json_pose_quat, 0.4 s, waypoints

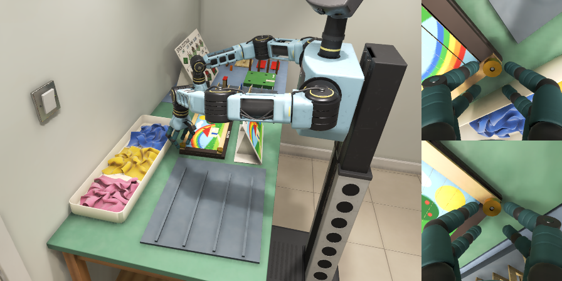R 553 -320 52, -6 -6 -100, 72 -70 0, 31, tips 19 -24 131, 19 23 131, -19 24 131, -19 -23 131. L 555 -3 49, 6 -5 -100, 60 80 0, 32, tips 18 24 131, 19 -24 131, -19 -23 131, -19 23 131. Base. Camera 181 1044 798, 19 -81 -56, -97 -24 2
{"right": {"position": [0.553, -0.320, 0.052], "rotation": [0.015, 0.921, 0.388, -0.039], "gripper": 0.031, "thumb": [0.019, -0.024, 0.131], "index": [0.019, 0.023, 0.131], "middle": [-0.019, 0.024, 0.131], "ring": [-0.019, -0.023, 0.131]}, "left": {"position": [0.555, -0.003, 0.049], "rotation": [0.038, 0.313, 0.949, -0.012], "gripper": 0.032, "thumb": [0.018, 0.024, 0.131], "index": [0.019, -0.024, 0.131], "middle": [-0.019, -0.023, 0.131], "ring": [-0.019, 0.023, 0.131]}, "base": [0.000, 0.000, 0.000]}

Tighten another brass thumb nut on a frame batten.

{"right": {"position": [0.566, -0.325, 0.051], "rotation": [0.031, 0.661, 0.749, -0.028], "index": [0.019, 0.024, 0.131]}, "left": {"position": [0.558, 0.012, 0.049], "rotation": [0.042, -0.126, 0.991, 0.006], "gripper": 0.031, "thumb": [0.018, 0.023, 0.131]}}
